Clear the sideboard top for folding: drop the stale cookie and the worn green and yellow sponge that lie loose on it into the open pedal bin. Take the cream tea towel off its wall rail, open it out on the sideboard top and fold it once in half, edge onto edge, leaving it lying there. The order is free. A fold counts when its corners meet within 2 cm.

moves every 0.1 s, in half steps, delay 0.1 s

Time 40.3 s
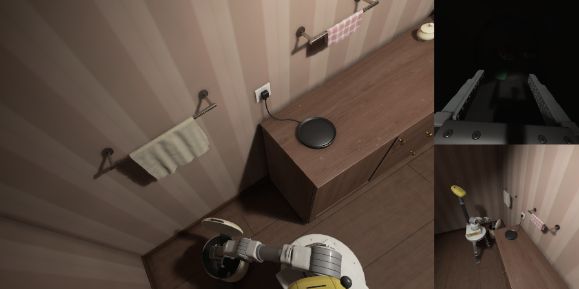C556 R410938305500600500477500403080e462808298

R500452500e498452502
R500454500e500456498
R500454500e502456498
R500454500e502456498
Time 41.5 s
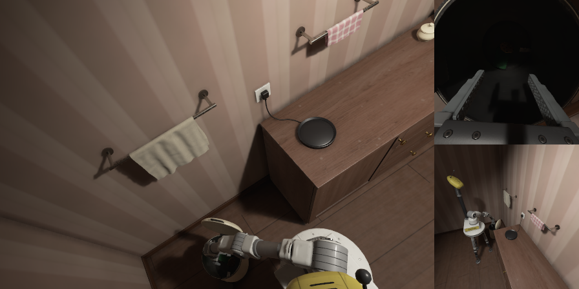C556 R410910305500600500477500403080e463779298

R500452500e498452500
R500454500e502458498
R500464500e513476494
R500474500e514486492
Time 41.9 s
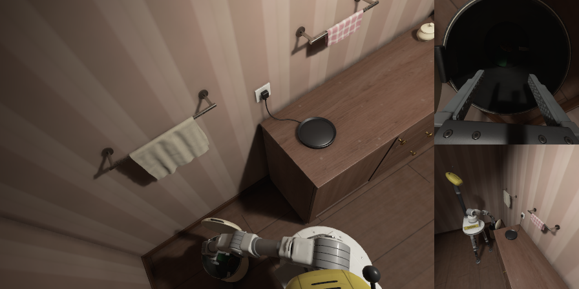C556 R410901306500600500477500403080e463771297

R502484498e507490495
Re500494500
hold
hold
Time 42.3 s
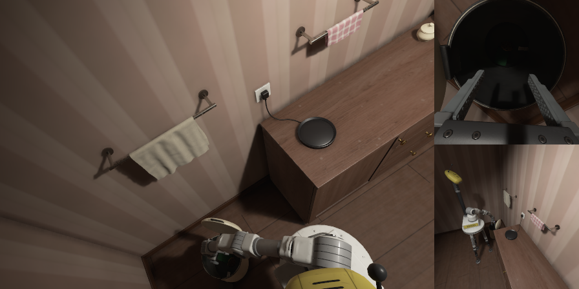C556 R410899305500600500477500403080e465770297

hold
R500474502500500500460
R501444504500500500460
R501410506500500500460
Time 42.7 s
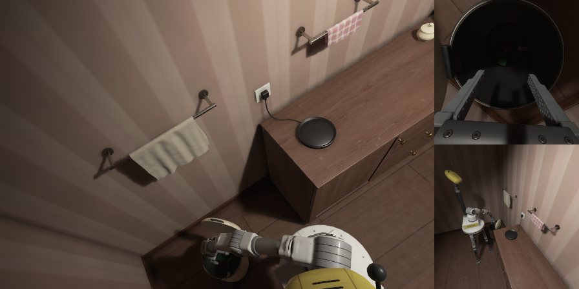C556 R410894306500600500477500403064e460761299

R507394505500500498464
R507382507
R506382509
R508380514
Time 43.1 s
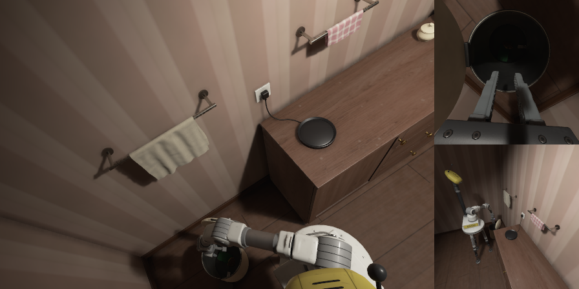C556 R411872307500600500477500403028e452733304

R511382518498500500500
R513388529500498502500
R514396535501496506500
R513408541501494518500
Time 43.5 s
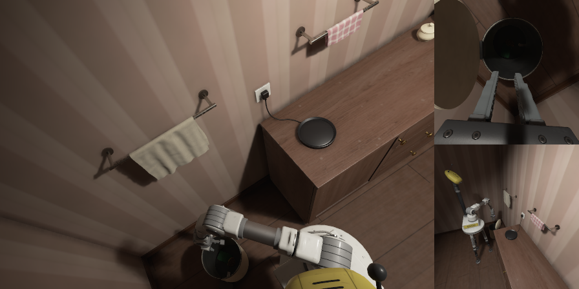C556 R413851311498600500477500403028e452714307

R513418543503492531500
R512424547504490537500
R512424549504488537500
R515428555504488537500
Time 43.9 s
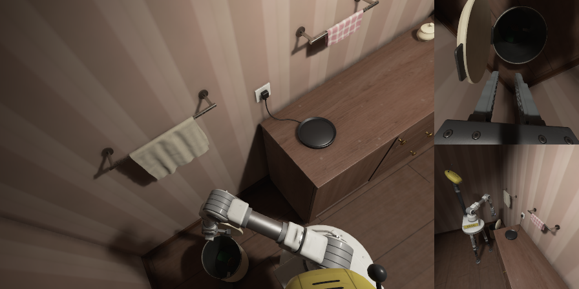C556 R416834320477597502484498401028e458694313

R518430558503488539500
R520430560503488539500
R517430562503488539500
R517428564503488539500
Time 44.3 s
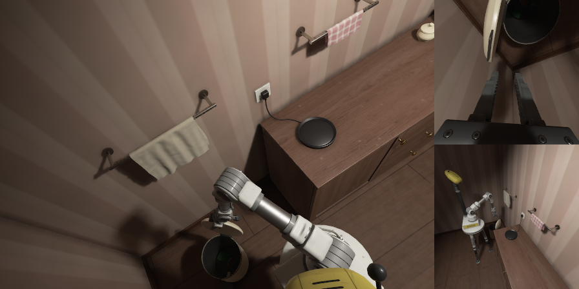C556 R420818334449586501494497400028e474681329

R517428564503488539500
R515428564503488539500
R513428565503488539500
R512434561499488538500
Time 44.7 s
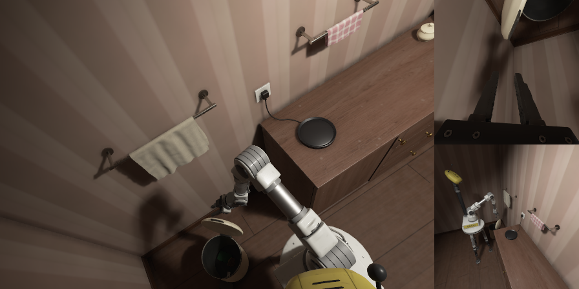C556 R423804347427569498502500400028e492677343

R509436554495488540500
R507440552493488539500
R505440552493488537500e556524538
R503440551493486537500
